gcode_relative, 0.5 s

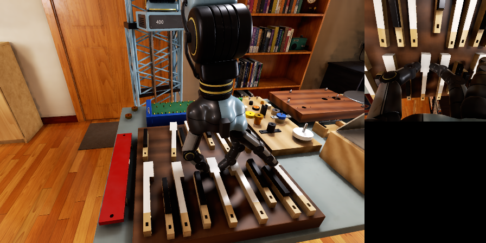R 863 -176 26, 2 8 -100, 29 95 8, 19, tips 0 -23 176, 30 124 157, 0 20 178, -30 124 158. Camera 1136 -387 337, -78 37 -51, 42 91 1

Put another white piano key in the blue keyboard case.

G91 G1 X-6.3 Y2.8 Z35.9 A0.0 B0.0 C0.0 S2.1
M100 (thumb) 0.0 7.4 -3.0
M100 (index) 0.0 -11.7 8.6
M100 (middle) 0.0 -11.8 -4.7
M100 (ring) 0.0 -12.8 10.5
